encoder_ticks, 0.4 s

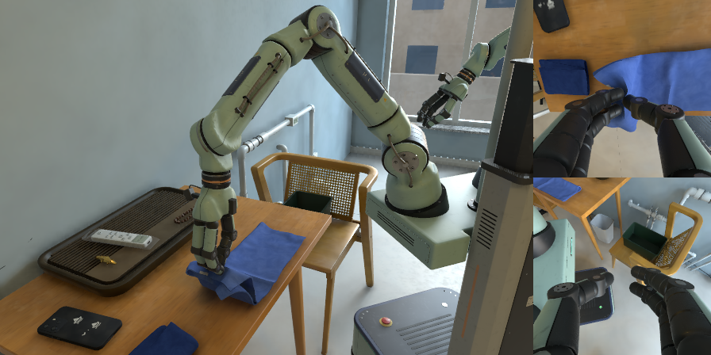R joints -11 -8 -5 141 14 46 -12, 361 -94 973, 12 61 -78, 97 -23 -3, 26, tips 0 -25 176, 15 23 178, -15 24 178. L joints 57 17 -57 98 8 56 0, -72 780 873, -10 10 -99, 70 -70 -14, 0, tips 0 12 177, 15 -6 178, -15 -12 179. Torso joints 399. Camera -783 872 1384, 87 -26 -41, -30 -95 -4
1924,1962,1994,3656,2206,2575,1908,26,0,-25,176,15,23,178,-15,24,178,2694,2236,1398,3164,2140,2682,2046,0,0,12,177,15,-6,178,-15,-12,179,399

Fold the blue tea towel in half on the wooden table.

1924,1963,1993,3655,2207,2576,1907,26,0,-25,176,15,23,178,-15,24,178,2559,2060,1461,3298,1801,2564,2448,0,0,3,173,15,0,175,-15,-3,176,399
